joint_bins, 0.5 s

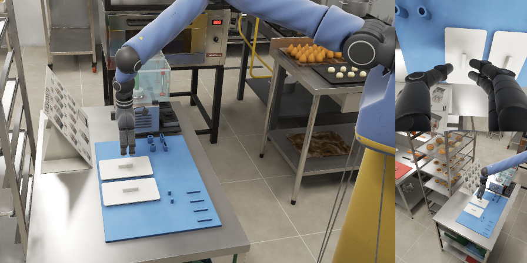R joints -10 104 -22 85 -59 16 42, 484 -925 110, -1 0 -100, 70 72 -1, 34, tips 0 -29 177, 15 27 178, -15 28 178. Torso joints 835. Base. Camera 1535 -42 1000, -75 -42 -51, -51 86 6

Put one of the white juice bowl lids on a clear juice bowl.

105 111 159 119 119 115 120 57 128 128 128 128 128 128 128 128 128 128 128 128 128
